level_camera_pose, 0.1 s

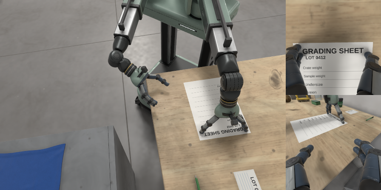R 11 816 543, 76 44 -48, -49 -10 -87, 105, tips 0 -61 146, 12 61 147, -12 61 147. L 264 861 375, 4 95 -31, -100 2 -6, 126, tips 0 88 138, 12 -86 140, -12 -86 139. Camera 1770, -7 83 55, 100 8 0
R503704386576544452451490413105t500500500i500500500m500500500 L566715344504595469400502494126t500500500i500500500m500500500

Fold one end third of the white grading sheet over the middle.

R503704386576544452451490413106 L566715344504595469400503494126t500499500m500501500
